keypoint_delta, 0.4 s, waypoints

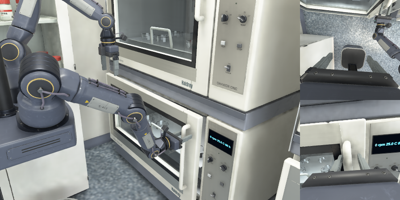R 181 648 1131, 81 0 58, 58 0 -81, 47. L -191 317 1165, 0 100 0, 59 0 -81, 110. Camera 1291, 0 37 93, 100 0 0

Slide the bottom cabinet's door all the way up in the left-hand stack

R499500501524500467477500532
